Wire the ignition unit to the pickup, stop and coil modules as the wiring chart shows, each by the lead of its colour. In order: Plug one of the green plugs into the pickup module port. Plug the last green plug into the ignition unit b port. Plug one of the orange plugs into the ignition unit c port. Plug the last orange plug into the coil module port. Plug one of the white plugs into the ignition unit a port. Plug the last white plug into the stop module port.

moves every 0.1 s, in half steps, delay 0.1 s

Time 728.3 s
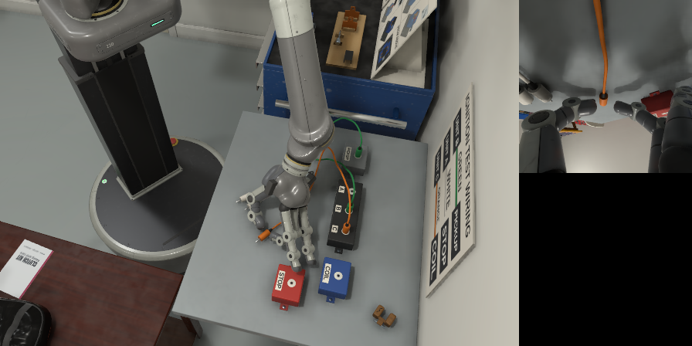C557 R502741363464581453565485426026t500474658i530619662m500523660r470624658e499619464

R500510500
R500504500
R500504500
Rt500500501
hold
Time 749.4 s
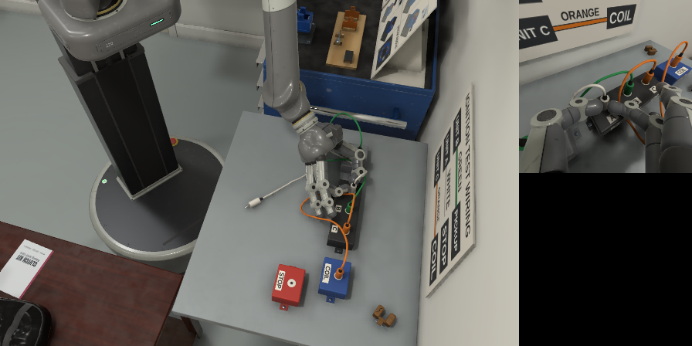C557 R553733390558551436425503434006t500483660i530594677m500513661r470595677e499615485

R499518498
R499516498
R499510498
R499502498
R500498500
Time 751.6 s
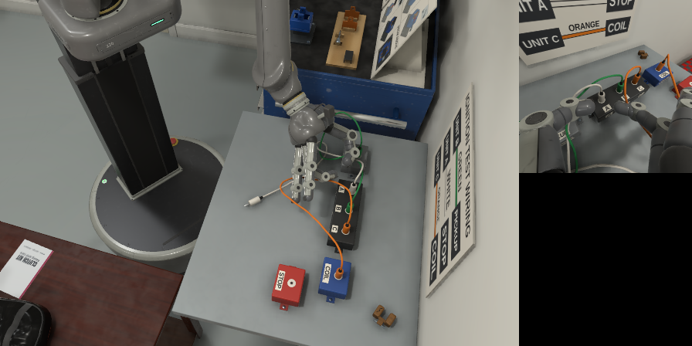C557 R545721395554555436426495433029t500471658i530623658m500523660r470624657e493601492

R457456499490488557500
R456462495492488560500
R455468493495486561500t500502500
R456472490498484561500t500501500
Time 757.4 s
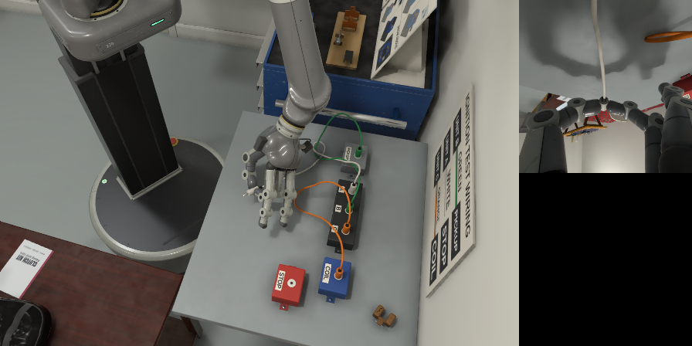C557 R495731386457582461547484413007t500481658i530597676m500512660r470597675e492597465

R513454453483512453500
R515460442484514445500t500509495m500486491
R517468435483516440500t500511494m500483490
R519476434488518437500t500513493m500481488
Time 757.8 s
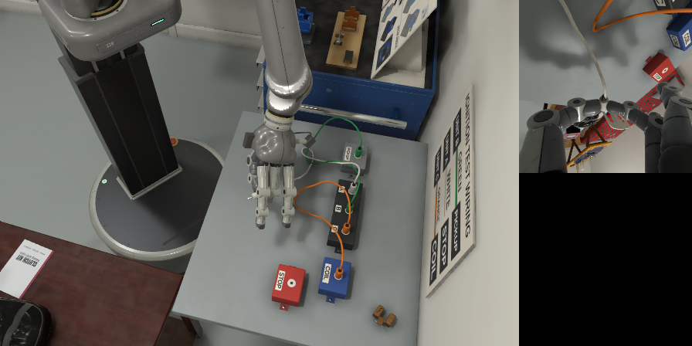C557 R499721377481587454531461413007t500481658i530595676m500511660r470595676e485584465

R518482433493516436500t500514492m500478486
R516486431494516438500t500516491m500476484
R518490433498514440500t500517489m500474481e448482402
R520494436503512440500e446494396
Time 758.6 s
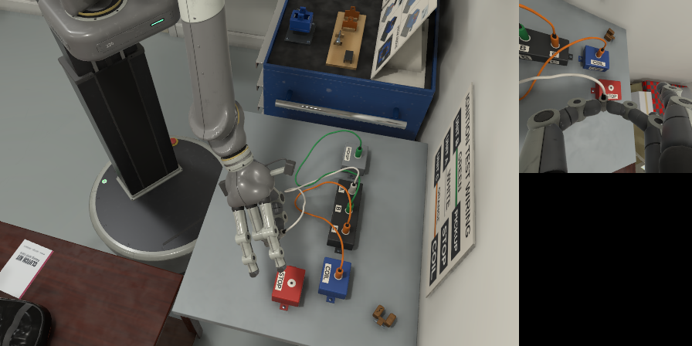C557 R509716348545573449468459414007t500481659i530595676m500511660r470595676e466579430

R519518439519504439500e455572391
R514524445520502446500e442576394
R508528457516500458500e448574412
R506528474512498472500
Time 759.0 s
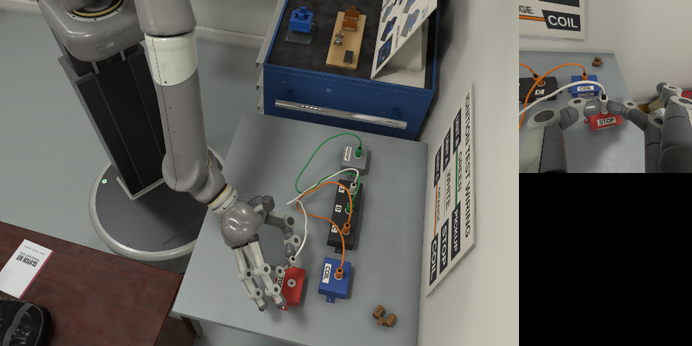C557 R514719335571554455453489413006t500481659i530595676m500511661r470595676e457592409

R505518489
R500508497i500499500m500473482r500499500
R500502500499500498500t500515491i500497501m500478486r500497501
Rt500512493i500495502m500483490r500495502
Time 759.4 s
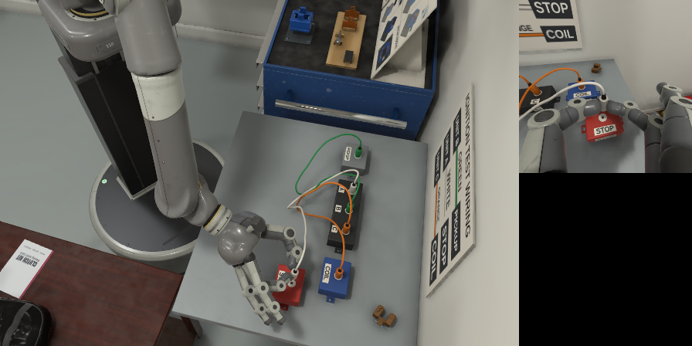C557 R515722331578547458453500412006t500482659i530594677m500511661r470594677e452600401

R500502500t500510494i500497501m500486492r500497501
Ri500499500r500500499
Ri500502499r500502499
hold
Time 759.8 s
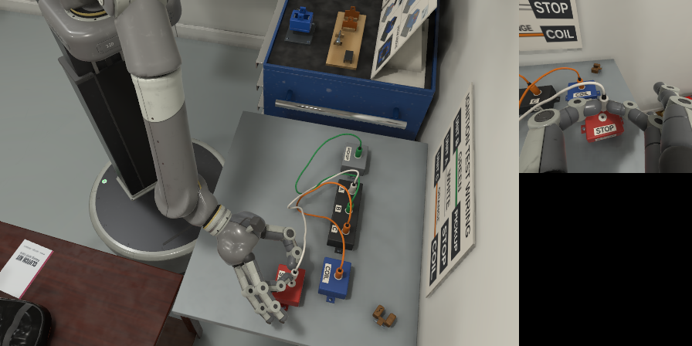C557 R515723331578547458453499412006t500482659i530591678m500511661r470591678e452600401

hold
Ri500502499r500501500
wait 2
R498510501497500492500
R497522502494500485500
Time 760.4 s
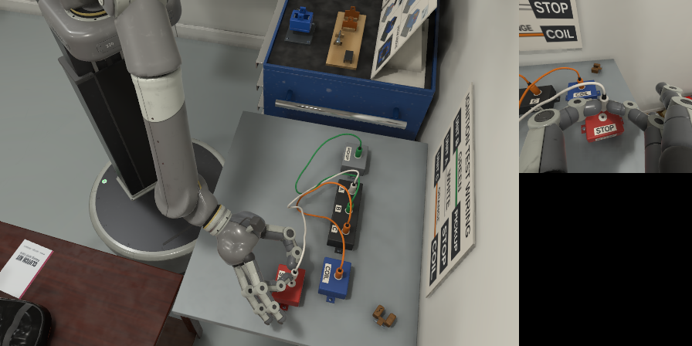C557 R515723331578547458453499412007t500482659i530594676m500511661r470594677e452600401

R494528502492500486500t500511494m500484491r500501500
R496524501495500489500t500512493m500482489
R498518501497500492500t500514491m500479486
R500516500m500480487r500499500
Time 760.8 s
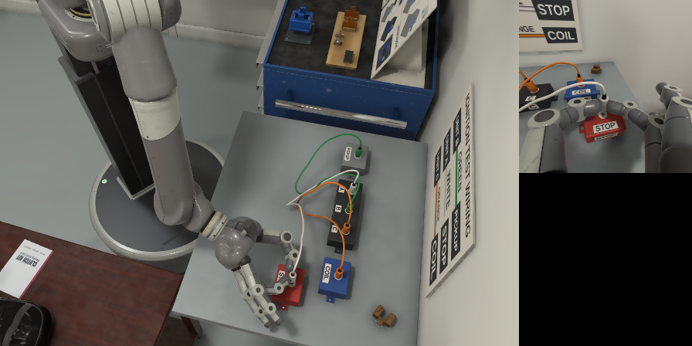C557 R514727332582537456453500412006t500482659i530594676m500512661r470595677e449609395

R500514500t500510494i500498501m500485491r500498501
R500512500i500499501r500498500
Rr500499500
Ri500501500m500484491r500501499
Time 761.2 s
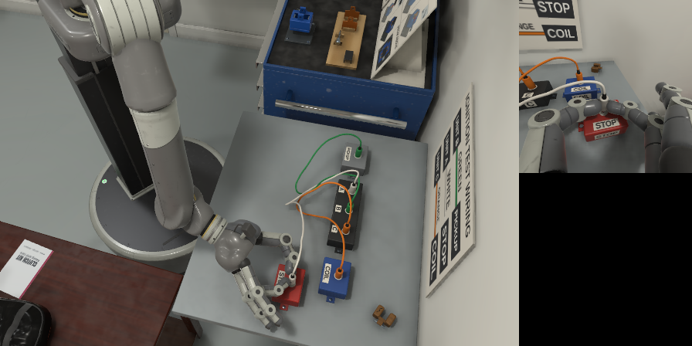C557 R514730332582535456453500412007t500482659i530593677m500512661r470593677e449612394

R500504500t500512492m500481488
Rt500514491i500501499m500479486
Rt500516489m500475483
R500508500t500518488m500473481
R502512499t500519488m500472480
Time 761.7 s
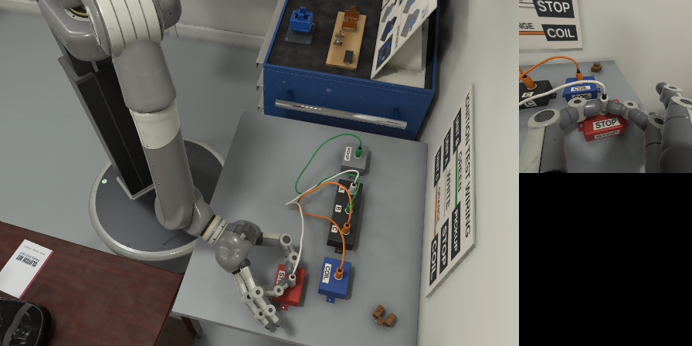C557 R514731332582535456453500412006t500482659i530594676m500512661r470594676e449613394

R502514499e508512501
R500516500
R500518500
R500522500
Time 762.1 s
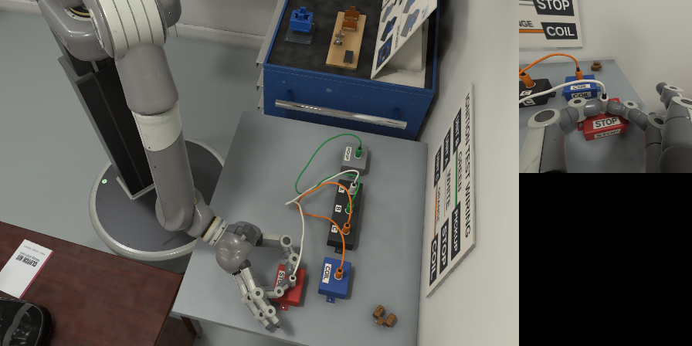C557 R514732332582535456453500412006t500482659i530594676m500512661r470594676e450614394

R500520500
R500522500
hold
hold
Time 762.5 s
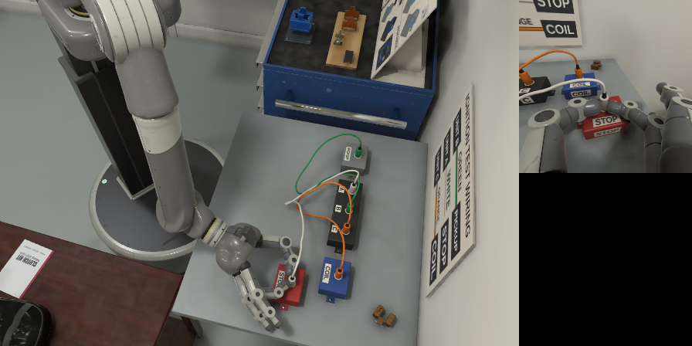C557 R514734332583535456453500412007t500482659i530594676m500512661r470594676e449616393

R500510500
R500504500
R500498500
R500496500
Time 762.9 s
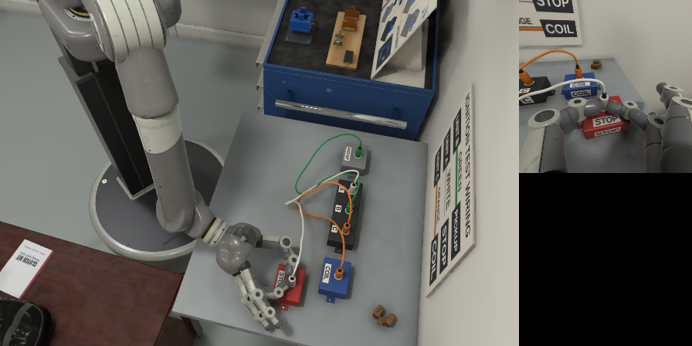C557 R514734332582535456453500412006t500482659i530594676m500512661r470594676e449616393

Rt500517489m500473481
Rm500473480
R500496500t500518488m500471479
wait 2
Re481496491
Re456494480
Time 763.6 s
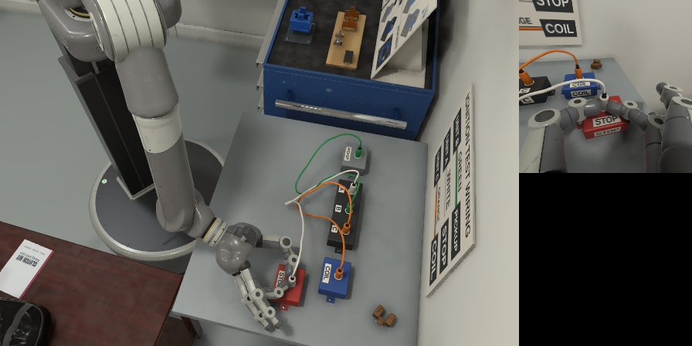C557 R514733332582536456453500412006t500482659i530594676m500511661r470594676e449615393

Re445496476
Re442500475
Re438502476
Re439506478
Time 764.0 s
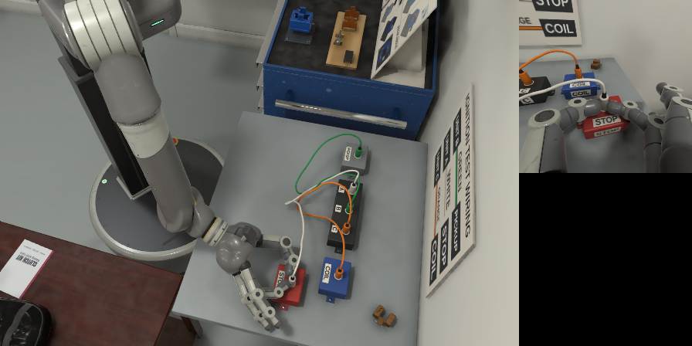C557 R514733332582536455452500412006t500482659i530594676m500511661r470594676e439615388

Re441508481
Re440512482
Re438514483
Re437518484
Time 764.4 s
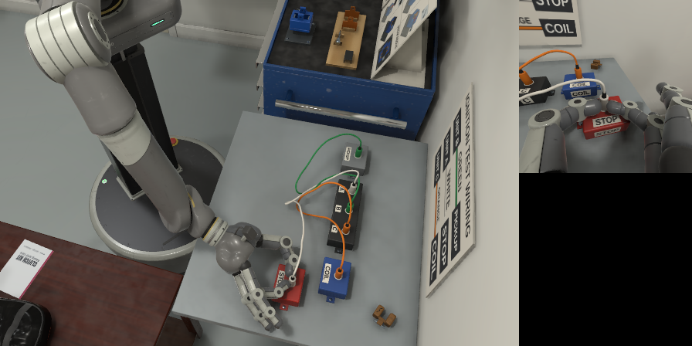C557 R514733332582536455452500412006t500482659i530594676m500511661r470594676e426617384

Re438524486
Re440524489
Re437526492
Re441528494
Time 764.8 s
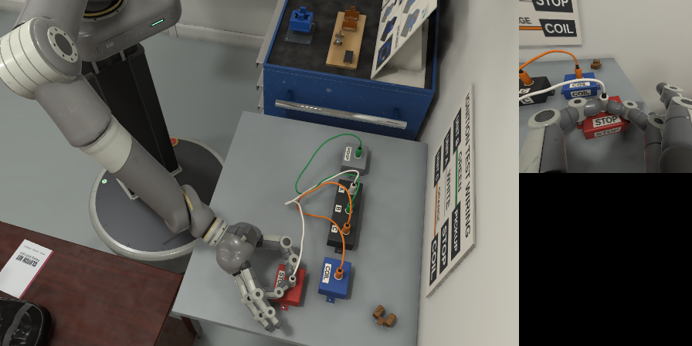C557 R514733332582536455452500412006t500482659i530594676m500511661r470594676e413622381

Re442534495
Re443538497
Re446536500
Rt500517489m500474482e450538502
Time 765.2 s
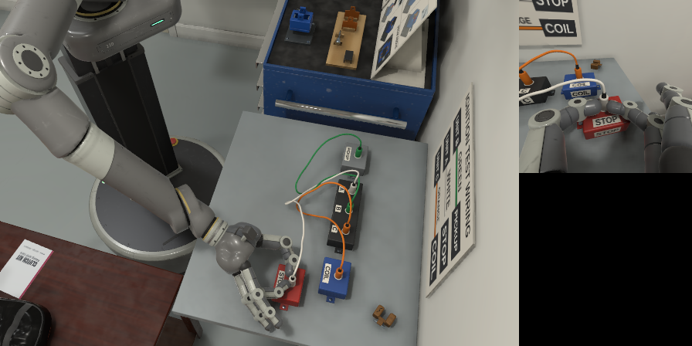C557 R514733332582536455452500412006t500482659i530594676m500511661r470594676e400630380

Rt500508496m500487493e464534502
R501502502t500499500m500500501
Rt500498500m500502500
R500502503t500497500m500504500
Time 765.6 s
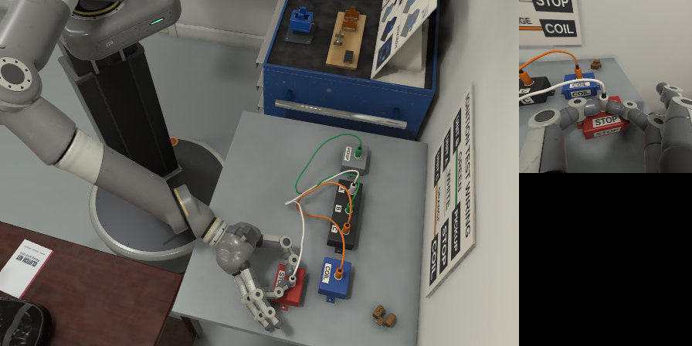C557 R514733332582536456453500412006t500481659i530594676m500511661r470594676e393636380

R497502502t500495500m500505500
R495500504t500492499i500511494m500511499r500511494
R489494505t500494499i500520489m500510499r500520489
R483486510t500497499m500507499
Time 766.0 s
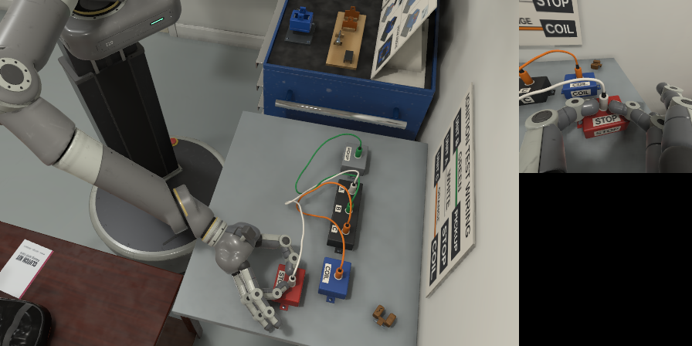C557 R513733332582536456453500412017t500477659i530596675m500517661r470596675e392636380

R469474518i500514491r500514491
R455462526501500502500i500512491r500512491
R448454528505500511500t500501500i500510492r500510492e481410514
R452450525511500522500r500507494e501378522
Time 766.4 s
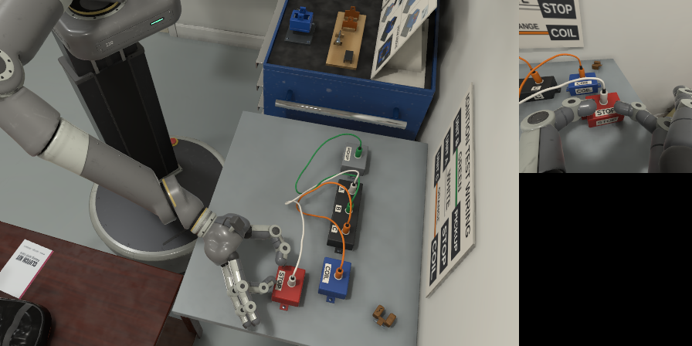C557 R505727336581537455452500412026t500474658i530619661m500524660r470619661e386623382

R457450526516498528500i500503497e502374530
R461452524518498531500e518372539
R464456519520498535500i500501499r500501499e541370546
R469458518520498537500e553378553
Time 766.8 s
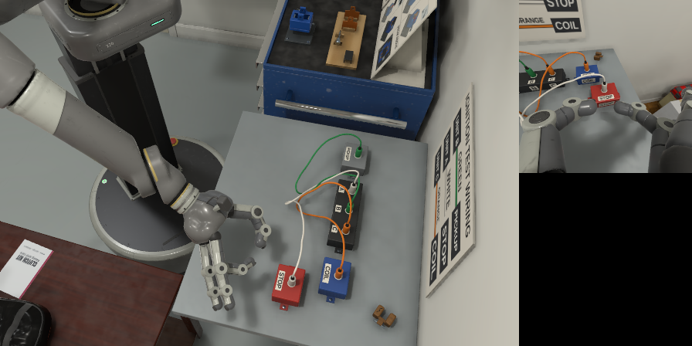C557 R496717341573555460452500412026t500475658i530624657m500524660r470624657e387602388

R469452518521500542500
R464448522523500545500
R458442524524500547500
R453438527526500545500
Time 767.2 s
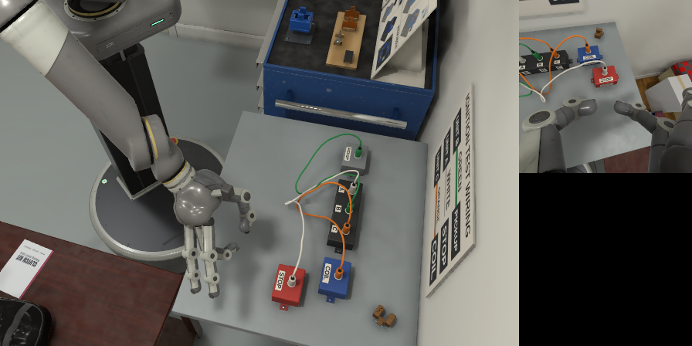C557 R488708346553579471452500412026t500475658i530624657m500524660r470624657e399577401

R453440527520500535500
R456450525511498522500
R467468516
R485486506502500503500
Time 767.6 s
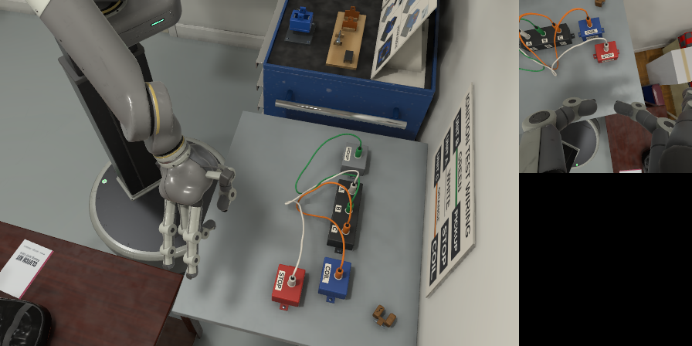C557 R477696352532593482452500412026t500475658i530624657m500524660r470624657e404563414

R498496501
hold
hold
hold
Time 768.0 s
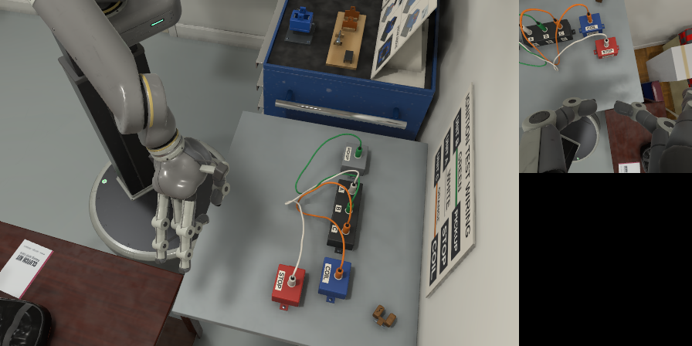C557 R475694353531593483452500412026t500475658i530624657m500524660r470624657e403562416

hold
hold
hold
hold
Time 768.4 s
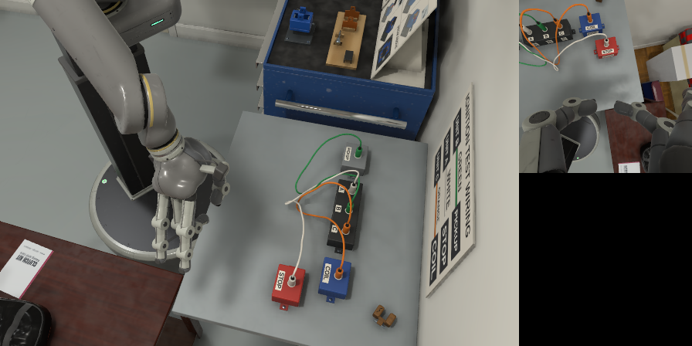C557 R475694353531594483452500412026t500475658i530624657m500524660r470624657e403562415

hold
hold
hold
hold
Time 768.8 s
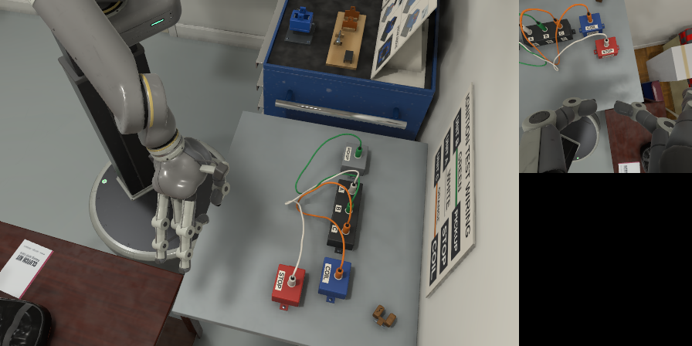C557 R475694353531594483452500412026t500475658i530624657m500524660r470624657e403562415

done
